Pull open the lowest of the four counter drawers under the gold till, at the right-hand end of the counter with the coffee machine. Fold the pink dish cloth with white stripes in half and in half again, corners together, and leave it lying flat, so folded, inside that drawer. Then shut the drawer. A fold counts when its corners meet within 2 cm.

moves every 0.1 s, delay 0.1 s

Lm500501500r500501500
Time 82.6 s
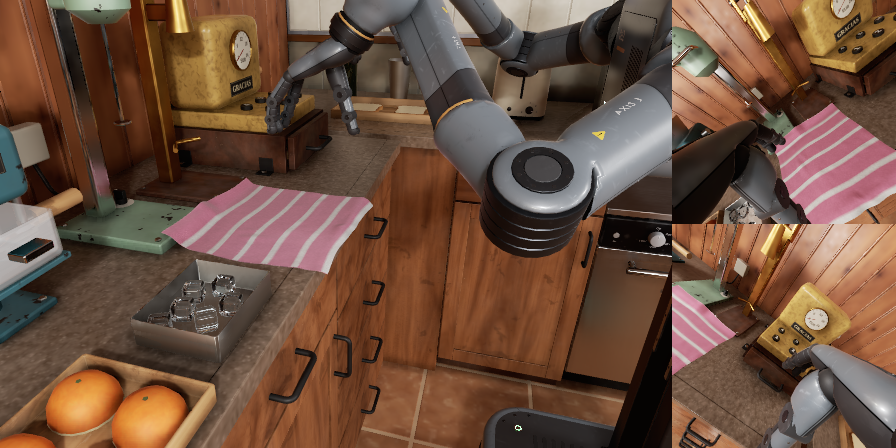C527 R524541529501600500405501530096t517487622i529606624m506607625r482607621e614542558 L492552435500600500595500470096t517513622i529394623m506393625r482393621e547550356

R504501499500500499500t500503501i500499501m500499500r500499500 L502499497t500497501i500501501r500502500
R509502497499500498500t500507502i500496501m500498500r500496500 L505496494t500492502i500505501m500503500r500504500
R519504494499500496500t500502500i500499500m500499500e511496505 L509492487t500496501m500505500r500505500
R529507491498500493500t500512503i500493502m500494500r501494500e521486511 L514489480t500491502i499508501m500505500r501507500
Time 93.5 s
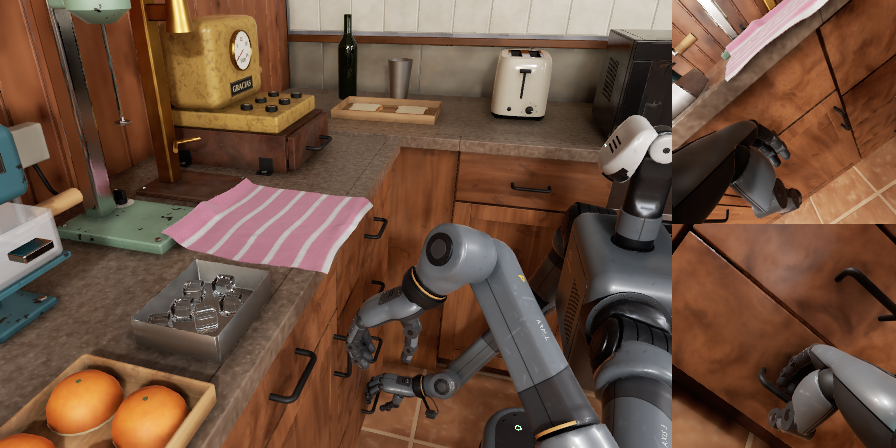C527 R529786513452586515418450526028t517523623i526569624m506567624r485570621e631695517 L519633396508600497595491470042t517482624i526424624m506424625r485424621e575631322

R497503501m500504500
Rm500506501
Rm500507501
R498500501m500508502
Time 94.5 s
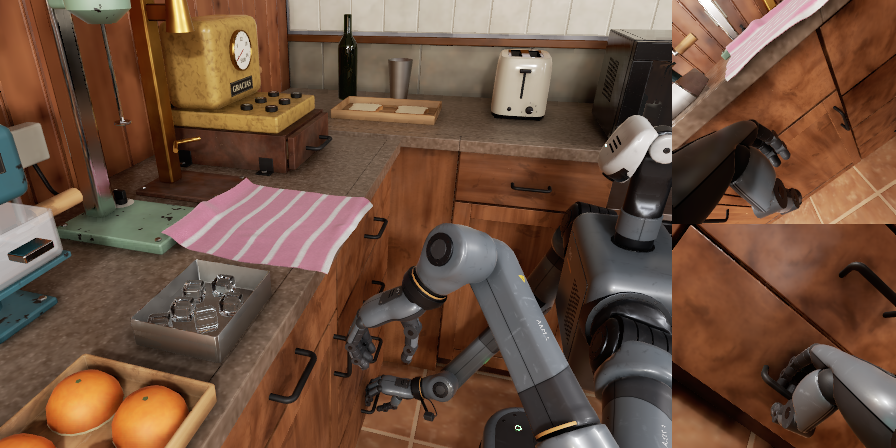C527 R528787513452586515417450526007t518538620i525562623m506563623r486566621e629695517 L519633396508600497595491470042t517482624i526424624m506424625r485424621e575631322

Rt502514495i499492498m500495499r501494500
R499497500t500503500i500498500m500499501r501493500
Ri500498500
Rt501508497i500496499m500499500r500497500
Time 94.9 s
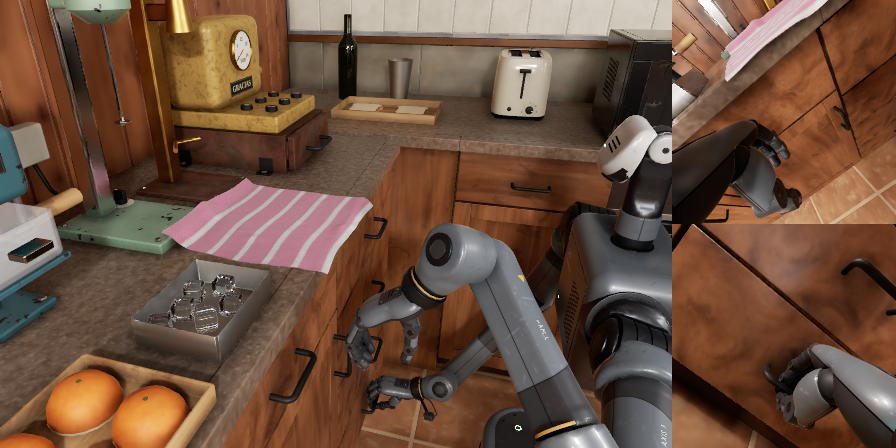C527 R528788513453587515417450525000t518544619i524557622m506558622r486560621e629695517 L519633396508600497595491470042t517482624i526424624m506424625r485424621e575631322

R500498500t502512494i500494498m500497499
R501498500t503518490i499491496m500496498
R501498500t503518491i499490496
Rt503520490i499487495m500495498r500497500e507503495
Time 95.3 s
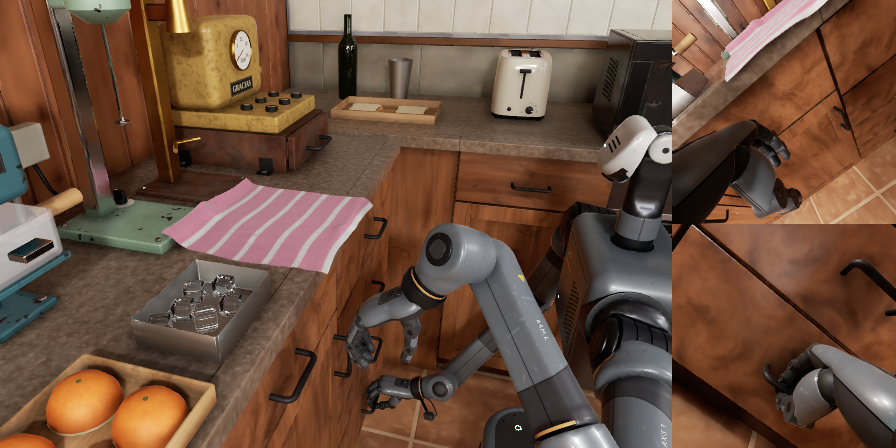C527 R528788513453587515417451526000t518545618i524556622m506556621r486559621e629695517 L519633396508600497595491470042t517482624i526424624m506424625r485424621e575631322

Rm500495499e510505490
Rt503520490i499487495m500494499r500496500e511505489
R500497500500500501500t504521490i499486495r500494497e510505489
R500497501r500494497e509505489
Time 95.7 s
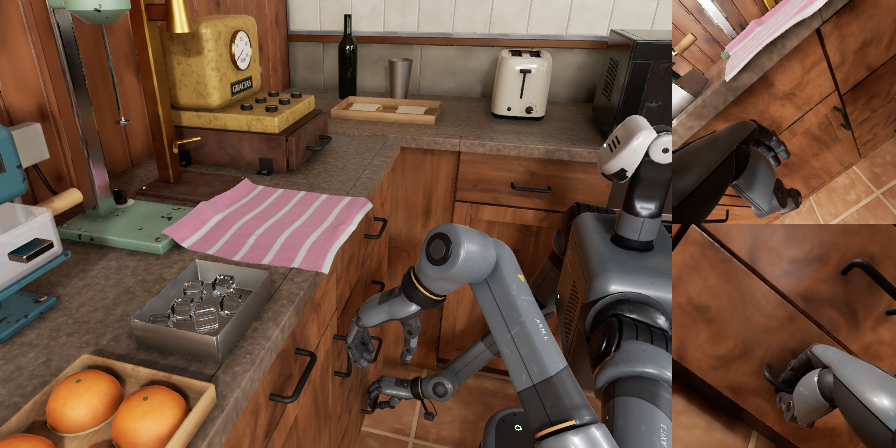C527 R528788513453587514417450526000t518546619i524555622m506554622r487557622e632697512 L519633396508600497595491470042t517482624i526424624m506424625r485424621e575631322

Rt504520491m500496499r500495498e509504488
Rt503516493i499489496r500498499e509503488
Rt502513495i499491497m500498500e508503488
R501497501t503516493i499490496m500497499
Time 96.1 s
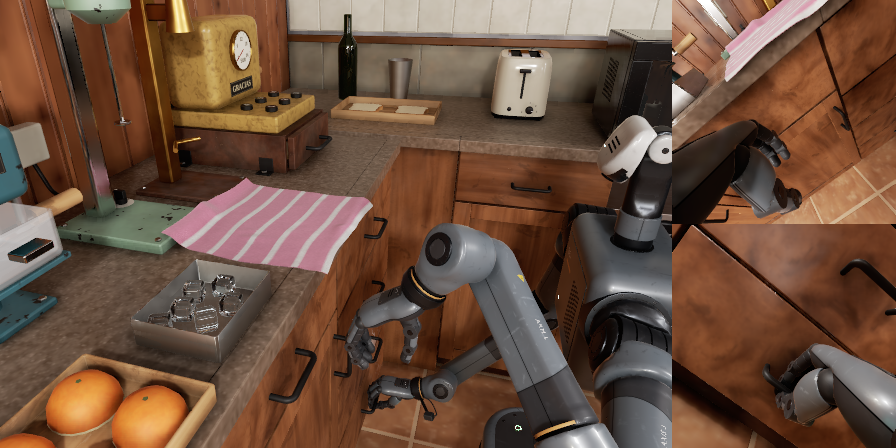C527 R528788513452587514417450525000t518545620i524555623m506553623r487556621e635698507 L519633396508600497595491470042t517482624i526424624m506424625r485424621e575631322

R502497501t504524487i499485493m500494497r500497499
Rt505525486i499484493
R503497500t505526486i499483492m500493497
R503497500
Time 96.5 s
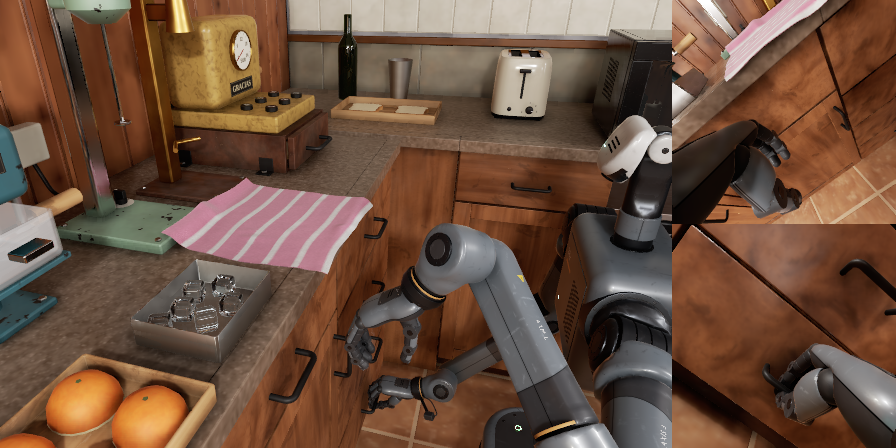C527 R529788513452587514417450525000t518546620i524555623m506552623r487556621e635698506 L519633396508600497595491470042t517482624i526424624m506424625r485424621e575631322

R505497499i499482492
R509497498
R516497496500500499500
R524497494500500498500t504525487m500492496r500494497e529502490
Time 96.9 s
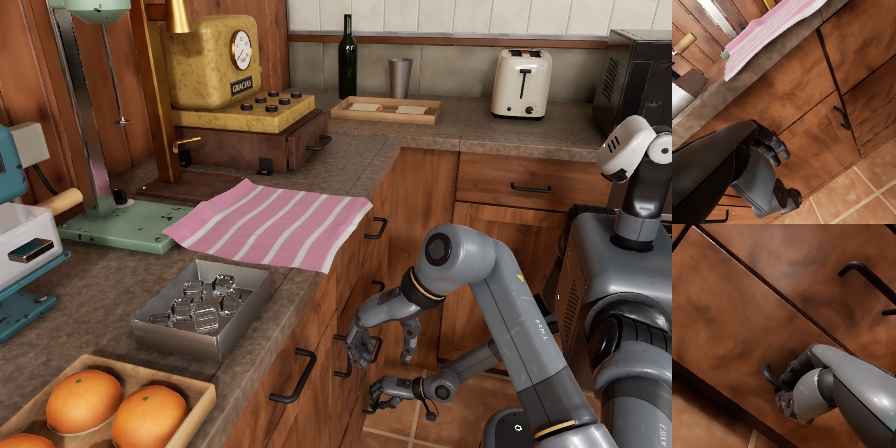C527 R532788511453587514416451525000t518546620i524555624m506552623r487557621e638699506 L519633396508600497595491470042t517482624i526424624m506424625r485424621e575631322

R533497491499501497500e538502487
R538497489499501496500e542500487
R542497488498500494500t504526485r500496498e544497486
R545497487498500493500e545494482
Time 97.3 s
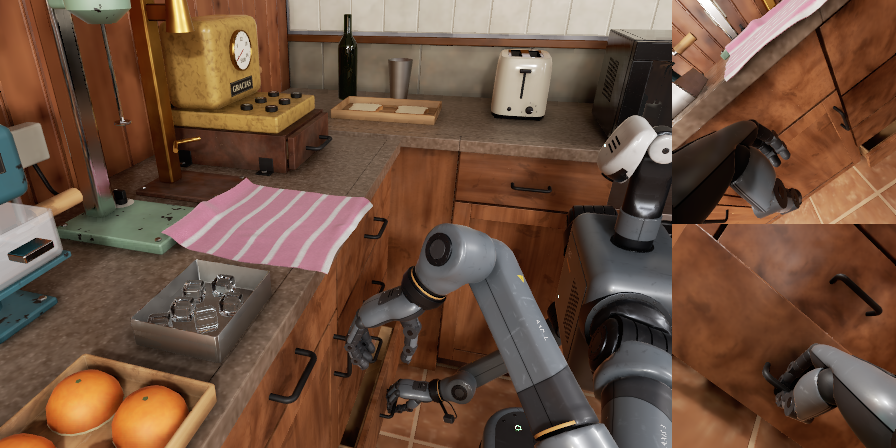C527 R549788506460591512413459527000t517546621i524554624m506551623r487556621e655699500 L519633396508600497595491470042t517482624i526424624m506424625r485424621e575631322

R545497488498500494500e541492483
R541497489498500495500e536491489
R534497491499500496500m500492496r500497499e528491495 L501500500
R527497493499500498500e522492499
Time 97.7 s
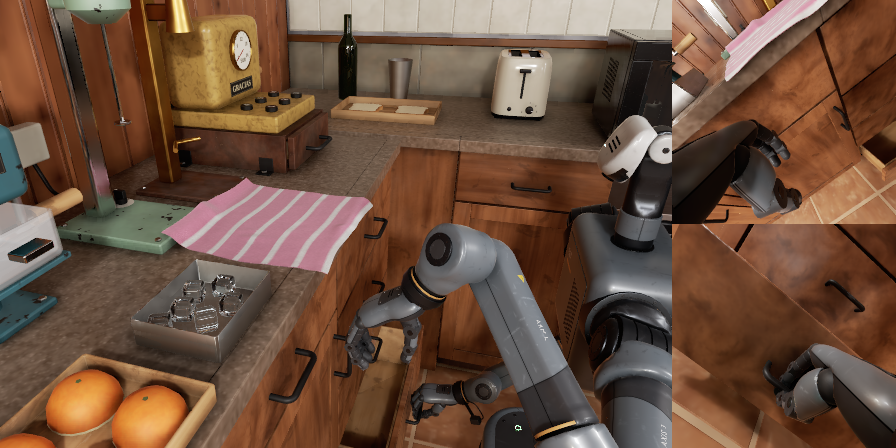C527 R565788501467594510410465527000t517547621i524554624m506551623r487556621e669695495 L519633396508600497595491470042t517482624i526424624m506424625r485424621e575631322

R518497496e515494500
R511497498e509497500
Re506498500
R503497500
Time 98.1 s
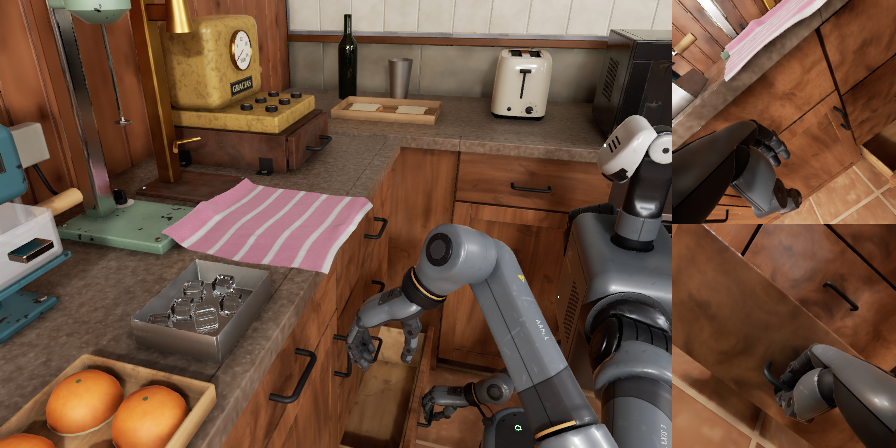C527 R568788500467594510410466527000t517547621i524554624m506551623r487556621e673694495 L519633396508600497595491470042t517482624i526424624m506424625r485424621e575631322

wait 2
Rt503520489i499486494m500495497
Rt501507497i500495498m500498499r500499500
Rt500499500i500501500m500501500r500501500
Rt500499500i500501500m500501500r500501500
Rt500499500i500501500m500502500r500502500
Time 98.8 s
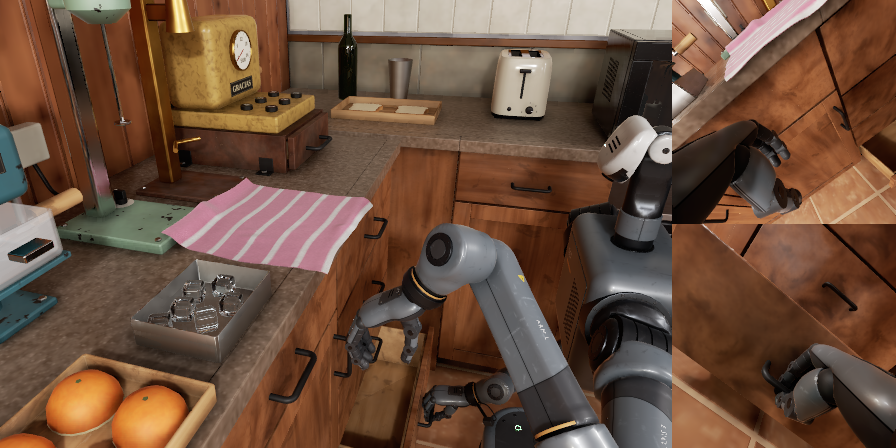C527 R569787501467594510410465527000t517543621i524557624m506553624r486558621e673694495 L519633396508600497595491470042t517482624i526424624m506424625r485424621e575631322

hold
Rt500499499i500501499m500502499r500502499
Rt500491501i501507500m500510500r499505499
Rt500487501i501509500m500512500r499506499
Rt499489502m500512501r499507500
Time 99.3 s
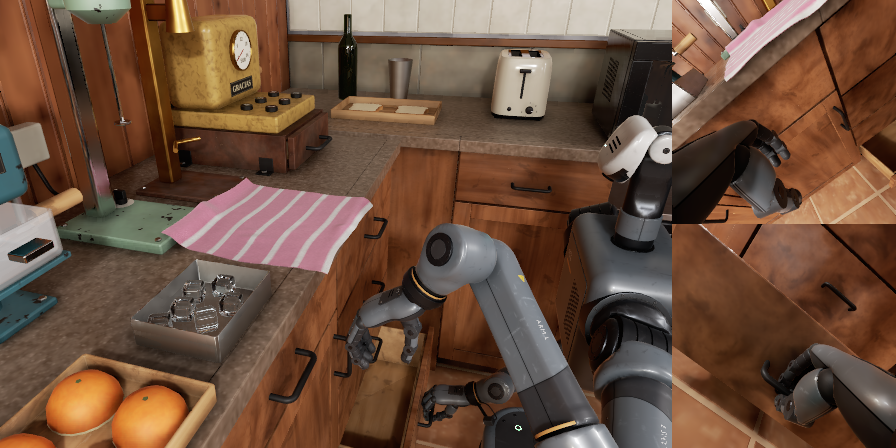C527 R569787500467594510410466528010t517536622i525563624m506560623r486564621e674694495 L519633396508600497595491470042t517482624i526424624m506424625r485424621e575631322

Ri500501500m500509500r500505500
Rt500498501i500499501m500506501
Rt500495500i500502500m500509500r500505500
Rt500495500i500503500
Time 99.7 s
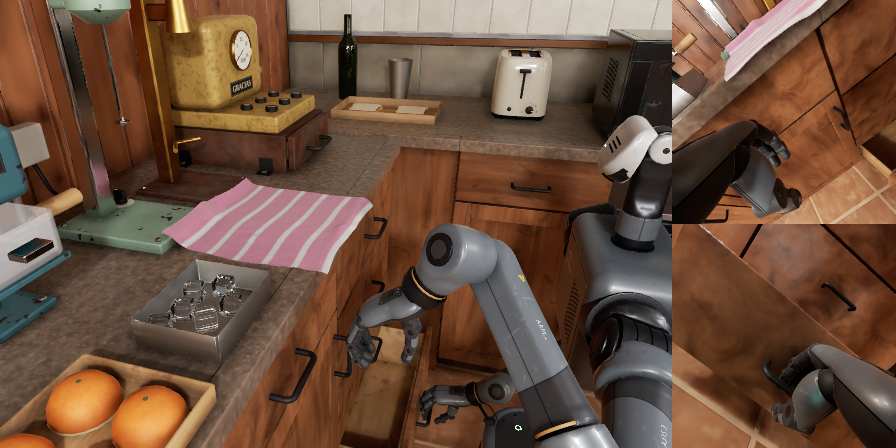C527 R569787500467594510410465528020t517530623i525566625m506567624r485569621e674694495 L519633396508600497595491470042t517482624i526424624m506424625r485424621e575631322

R499499500500500499500i500503500m500508500r500502500
Rm500505501r500498500
Rm500503501r500497500
Rm500501501r500496500e500500503
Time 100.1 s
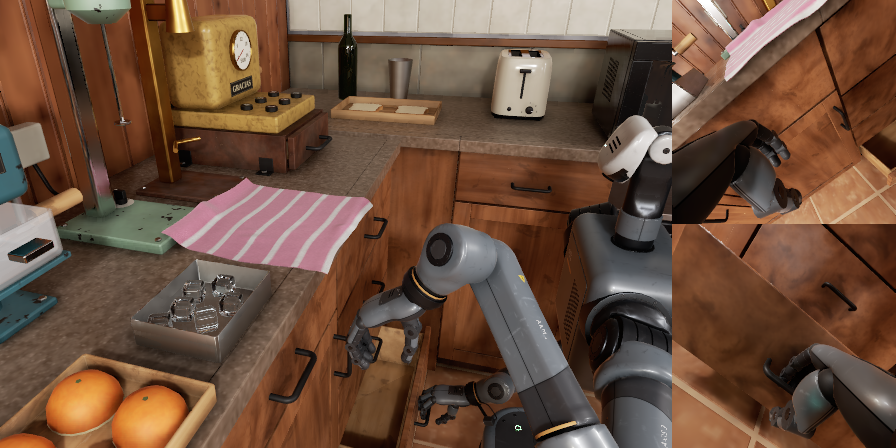C527 R569787500467594510410466528030t517525623i526570625m506573624r485572621e673694495 L519633396508600497595491470042t517482624i526424624m506424625r485424621e575631322

R501499500m500500501r500496500
R502496500m500499500r500496500
R503492500t500499500m500499500
R506485501m500498500r500496499
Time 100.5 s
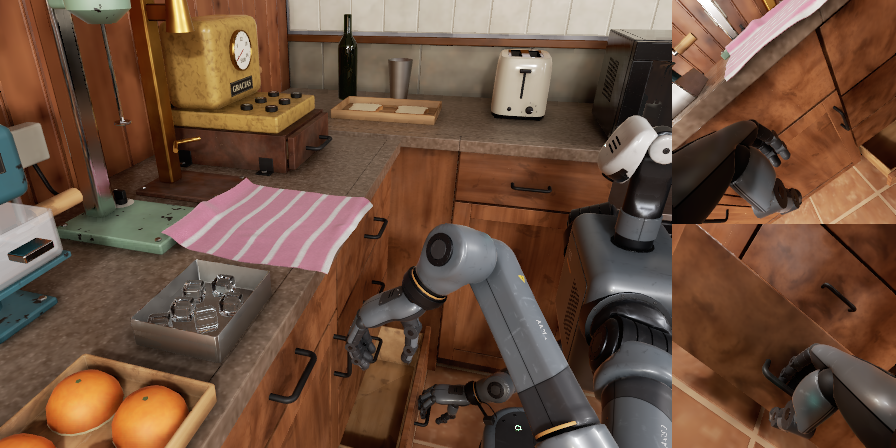C527 R569785500467594510410466527030t516525623i526570625m506572625r485571622e675693495 L519633396508600497595491470042t517482624i526424624m506424625r485424621e575631322

R508477503500499500500t500498501i500500499m500499500r500498499
R509467508500497499500r500501499
R509460514500496499500t500497500i500503500m500502500r500505500
R507458519500495499500
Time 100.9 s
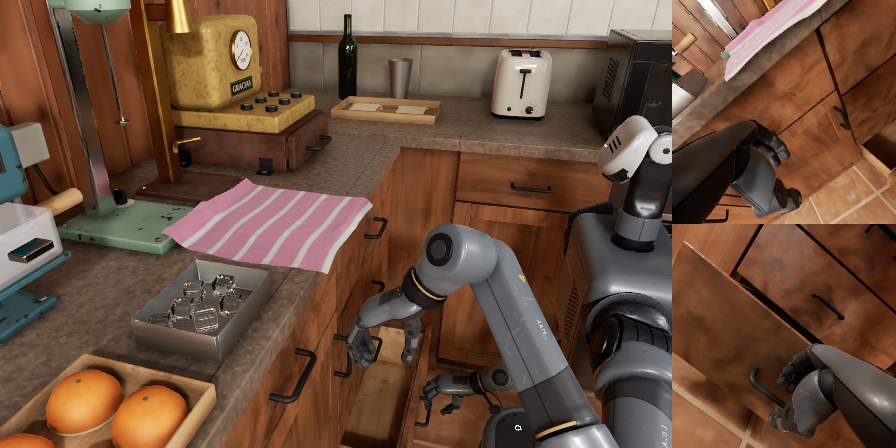C527 R573771504468594508409467524032t516522624i526571624m506572625r485570621e685688492 L519633396508600497595491470042t517482624i526424624m506424625r485424621e575631322

R504459524500495498500
R499463529500496499500t500495500i500505500m500505500r499506500
R493471531500497499500t501498500i500502500m500502500r500502500e500499510
R486483532t500493500i501507500m500506500r499507500
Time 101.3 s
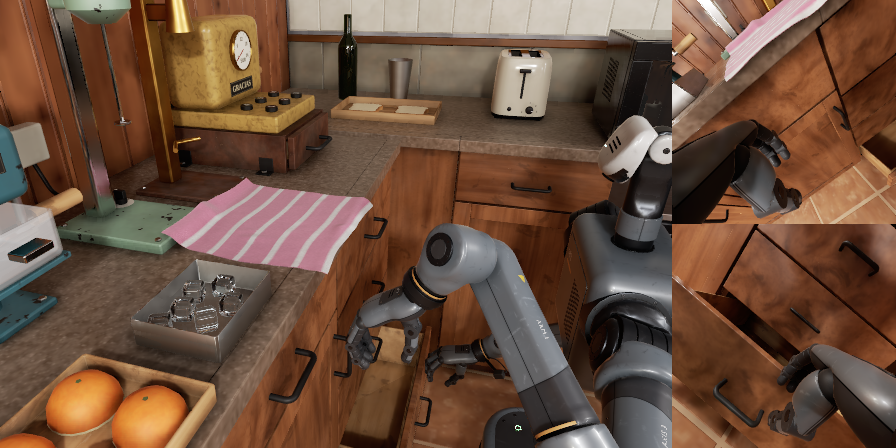C527 R573757514469595506407469519040t516519624i526575625m506575625r485575621e689685493 L519633396508600497595491470042t517482624i526424624m506424625r485424621e575631322

R482495528t500498500i500502500m500501500r500501500
R483507521t500493500i501506500m500506500r499506500
R486516514t500498500i500501500m500502499r500501500
R491522507t500495500i500505500m500505499r500505500
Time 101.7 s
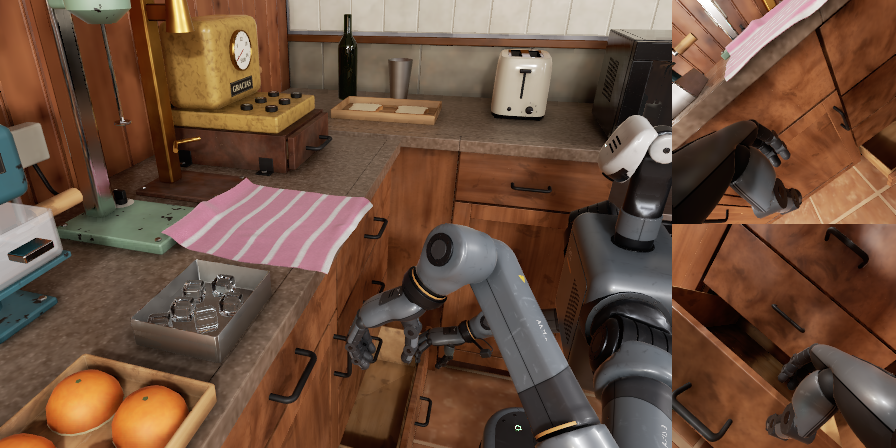C527 R566757525470595506407469518050t517514624i527580625m506580625r484580621e682689500 L519633396508600497595491470042t517482624i526424624m506424625r485424621e575631322

R496524503
R501521500m500503500
R506517498
R512511496499500500500r500501500
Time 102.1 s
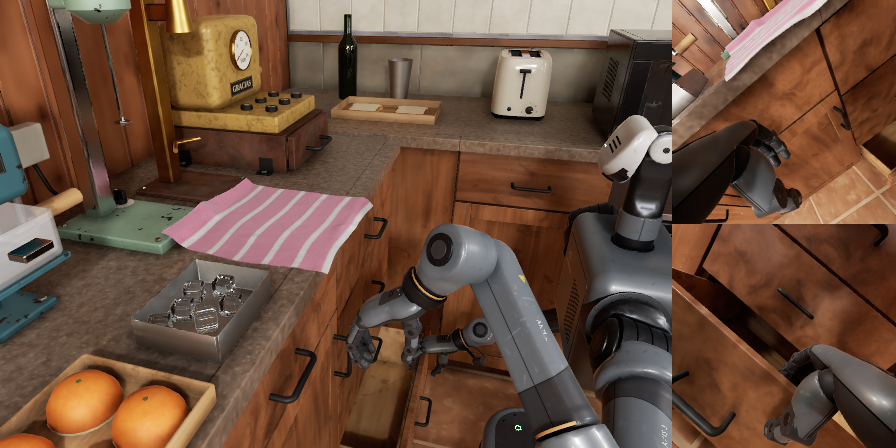C527 R565766526470595506407469518057t516510624i527583625m506584624r484583621e679688510 L519633396508600497595491470042t517482624i526424624m506424625r485424621e575631322

R518505494
R526503491
R532502489i500496500e519480517
R537501488e520477516
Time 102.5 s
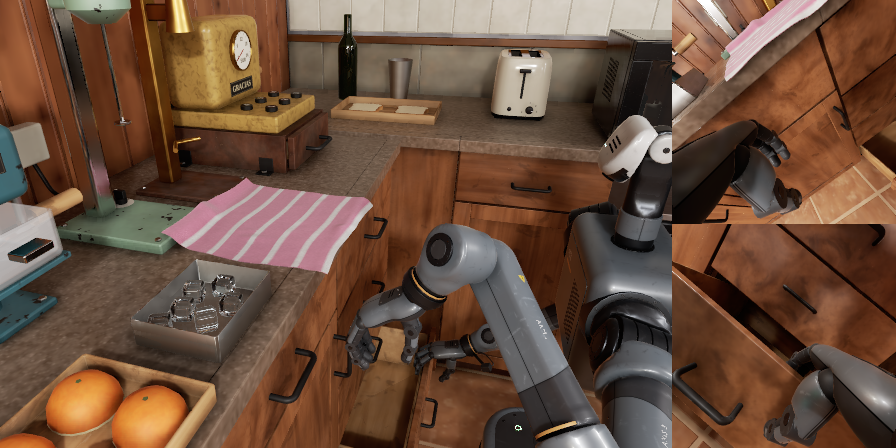C527 R576768523470595506407469519059t516510624i527587625m506585624r484584621e685681518 L519633396508600497595491470042t517482624i526424624m506424625r485424621e575631322

R539501487i500495500m500499500e520476514
R535500488m500498500e517478511
R529498490i499495500e514482507
R520494493i500495500m500499500e512486503
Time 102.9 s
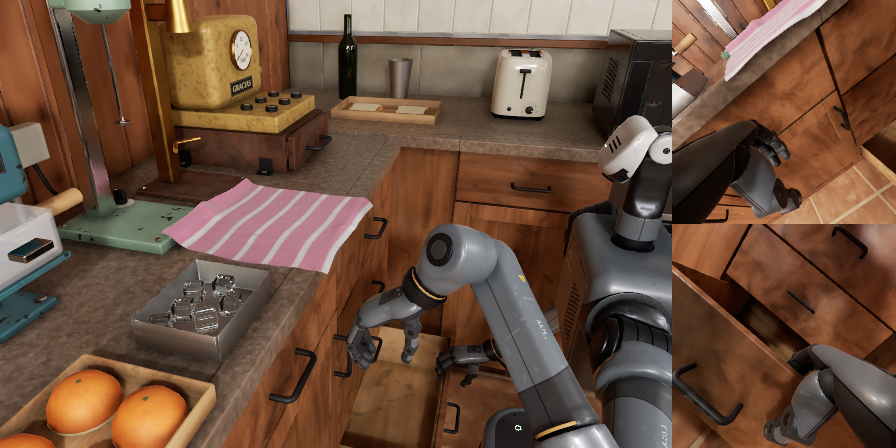C527 R591768518470595506407469519058t516510624i527585625m506584624r484584621e693672522 L519633396508600497595491470042t517482624i526424624m506424625r485424621e575631322

R510488496e511490498
R501481499m500501500e512492491
R496475501t500502500i500498500m500498500r500497500e514495482
R492467502500500499500t501506500i500497500
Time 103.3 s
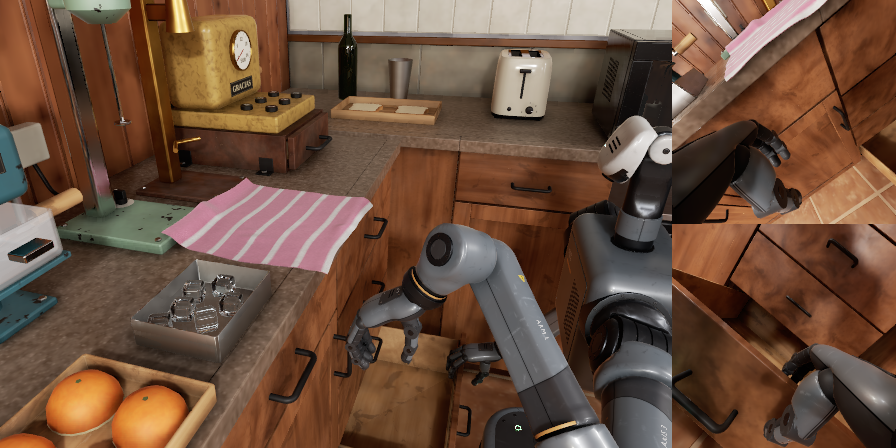C527 R592760517470595505407470519055t516510624i527581624m506583624r484584621e698669518 L519633396508600497595491470042t517482624i526424624m506424625r485424621e575631322

R490462502500500498500t501513499i500494500m500496500r501494500e516510431
R490463504500500497500t500503500i500497500m500496500r500496500e504515423
R492469505500500496500t500505500i500496500r500496500e494514439
R494478504499500497500t501514498i499491499m500494499e492509464
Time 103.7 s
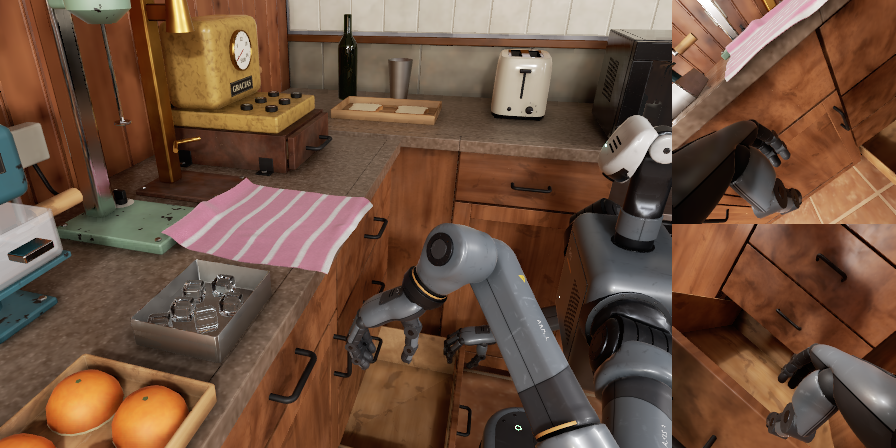C527 R588746519474596505406473519043t517518623i526577625m506579624r485578621e701674489 L519633396508600497595491470042t517482624i526424624m506424625r485424621e575631322

R495485502499500498500t500499500i500499500m500499500r500498500e494506482
R497492501500500499500m500499500
Rt499492501
Ri500502500
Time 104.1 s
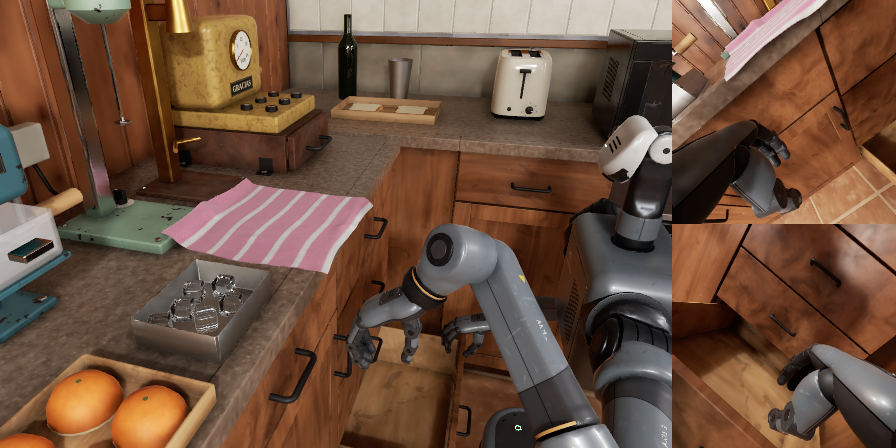C527 R587741520476597505405476519040t517519623i526575624m506577624r485576621e699675484 L519633396508600497595491470042t517482624i526424624m506424625r485424621e575631322

hold
hold
R500497500e500497500 L500497500e500497500
R500492500e500492500 L500492500e500492500
R500487500e500486500 L500486500e500486500
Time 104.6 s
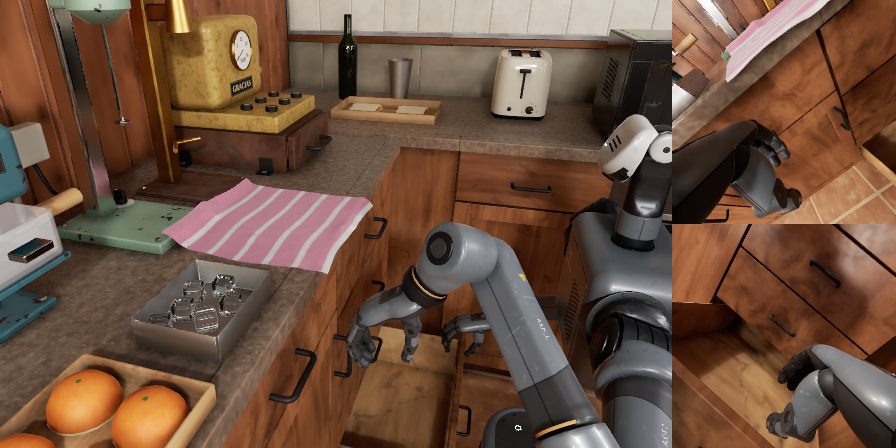C527 R587738519476597504405476519042t517517624i526576624m506576624r485576621e699674484 L519630396508600497595491470042t517482624i526424624m506424625r485424621e575629322

R500482499e500482500 L500481500e500482500
R500477499e500480498 L500477500e499478500
R500475500e500480497 L500475500e499476500
R500477500e500480498 L500477500e499478500
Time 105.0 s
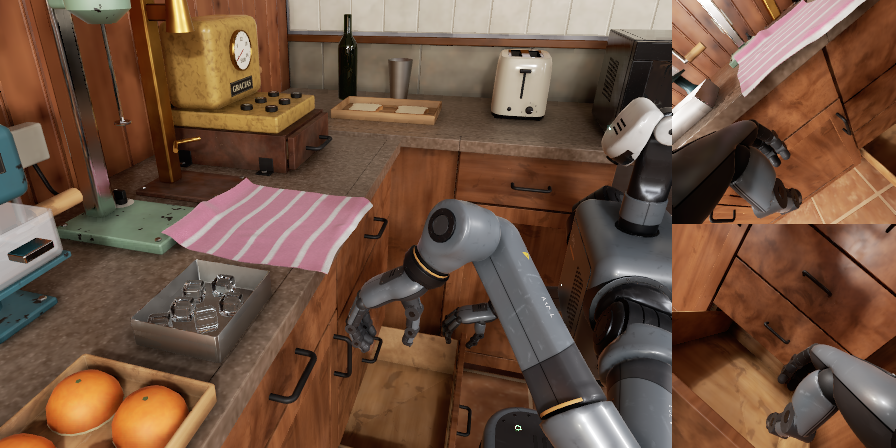C527 R587730519476597504405476519042t517517624i526576624m506576624r485576621e699665484 L519621396508600497595491470042t517482624i526424624m506424625r485424621e575620322

R500480500e500480500 L500480500e500480500
R500482500e500480501 L500482500e501482500
R500481500e500480501 L500481500e500481500
R500480500e500480500 L500480500e500480500
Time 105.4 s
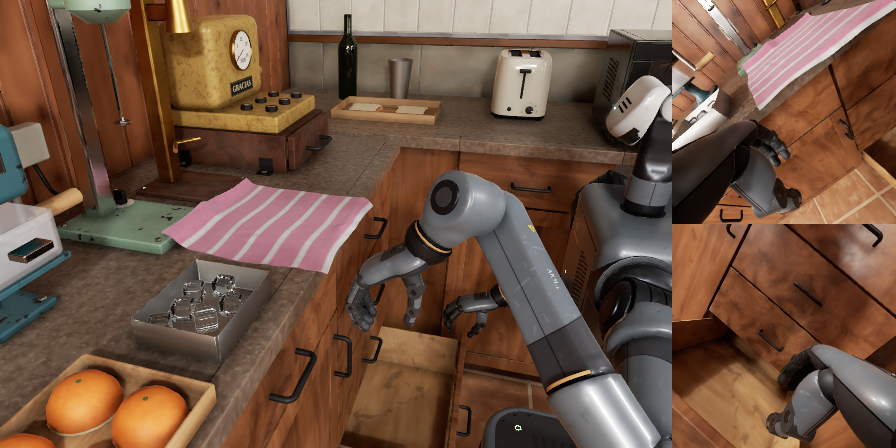C527 R587720519476597504405476519042t517517624i526576624m506576624r485576621e699657484 L519611396508600497595491470042t517482624i526424624m506424625r485424621e575611322

R500480501e500480500 L500480500e500480500
R500480500e500480500 L500480500e500480500
R500479500e500480500 L500480500e500480500
R500481500e500480500 L500481500e500481500
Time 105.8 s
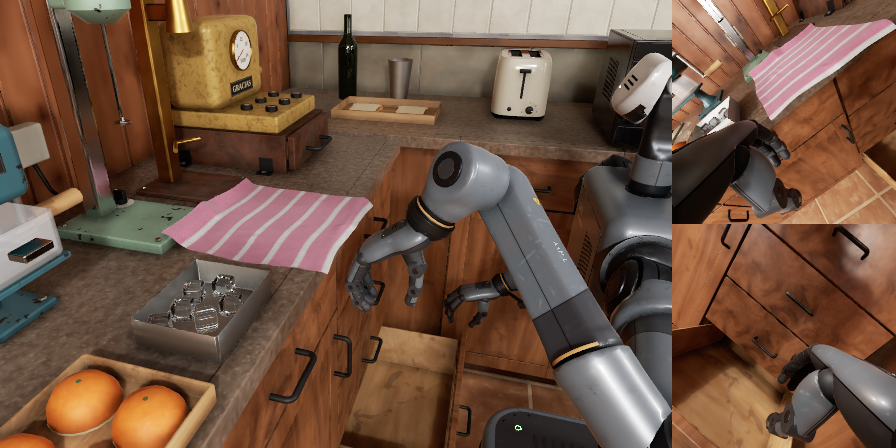C527 R587711519476597504405476519042t517517624i526576624m506576624r485576621e699648484 L519603396508600497595491470042t517482624i526424624m506424625r485424621e575602322

R500480500e500480500 L500479500e500479500
R500480500e500480500 L500480500e500480500
R500481500e500480501 L500481500e500481500
R500480500e500480500 L500480500e500480500
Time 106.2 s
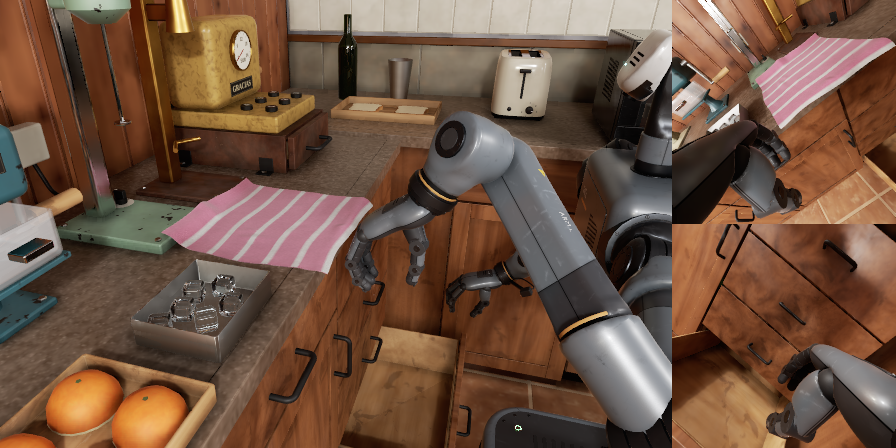C527 R587702519476597504405476519042t517517624i526576624m506576624r485576621e699639484 L519594396508600497595491470042t517482624i526424624m506424625r485424621e575593322

R500480500e500480500 L500480501e500480500
R500480500e500480500 L500480500e500480500
R500482500e500480501 L500482500e501482500
R500486500e499481503 L500486500e502485499
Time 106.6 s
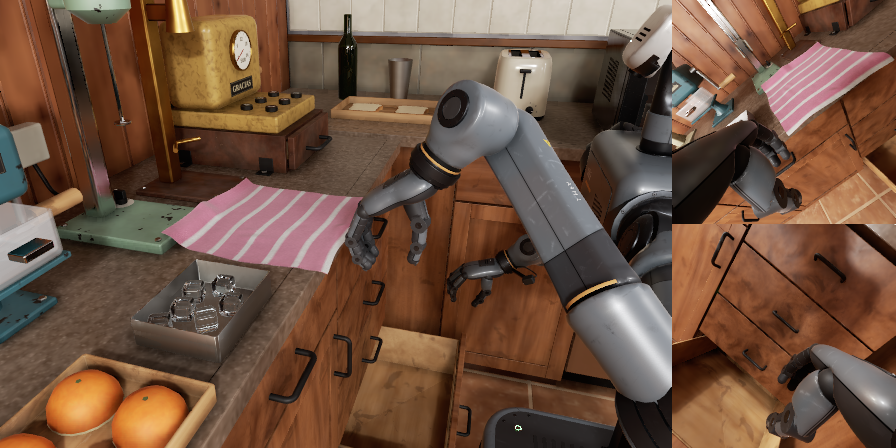C527 R587694519476597504405476519042t517517624i526576624m506576624r485576621e699630484 L519586396508600497595491470042t517482624i526424624m506424625r485424621e575585322

R500492500e500487503 L500492500e502491499
hold
hold
hold
